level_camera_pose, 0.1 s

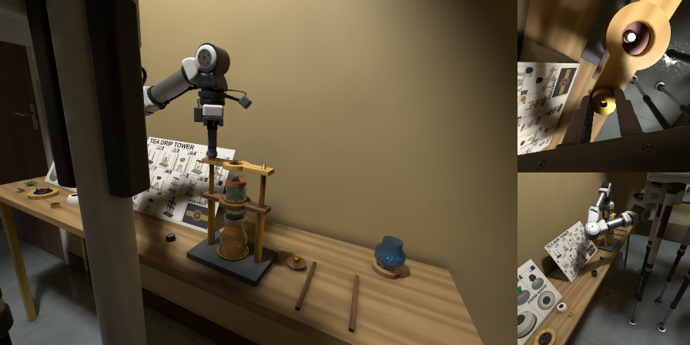R -116 133 633, 0 100 0, 23 0 -97, 27. Base. Camera 432, 2 28 96, 100 -6 0
R471533408500600500523500403027 B500500500

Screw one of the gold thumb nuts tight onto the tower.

R471533408500600500523500403042
